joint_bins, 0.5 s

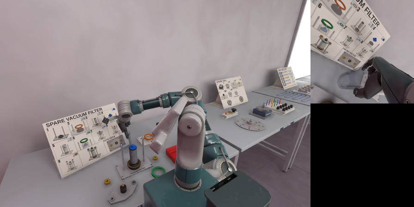R joints 127 18 -112 94 86 -75 71, 578 10 155, -1 -17 -99, 100 0 -1, 41, tips 15 8 124, 15 83 125, 6 45 63, -10 43 56, -22 42 51. Torso joints 564. Base. Camera -204 253 657, 80 -47 -37, -51 -86 -2

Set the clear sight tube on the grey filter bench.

118 127 121 134 115 136 140 68 128 128 128 128 128 128 128 128 128 128 128 128 128 128 128 128 128 128 128
